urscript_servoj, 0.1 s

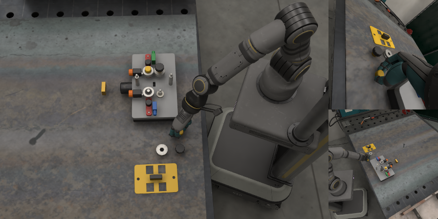R joints -59 11 -19 131 79 17 -95, 325 296 18, 0 0 -100, 45 89 0, 16, tips 13 22 104, 20 50 105, 6 52 105. Torso joints 505. Base. Camera 216 764 1215, 14 -40 -91, -93 -36 1
servoj([-1.0314, 0.1889, -0.3379, 2.2889, 1.3790, 0.2950, -1.6602])
rq_move(205)
set_thumb([0.013, 0.022, 0.104])
set_index([0.020, 0.050, 0.105])
set_middle([0.006, 0.052, 0.105])
set_torso([0.505])
set_base([0.000, 0.000, 0.0000])

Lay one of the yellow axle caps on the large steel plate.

servoj([-1.0286, 0.1917, -0.3362, 2.2896, 1.3892, 0.2958, -1.6715])
rq_move(200)
set_thumb([0.013, 0.021, 0.104])
set_index([0.020, 0.052, 0.105])
set_middle([0.006, 0.053, 0.105])
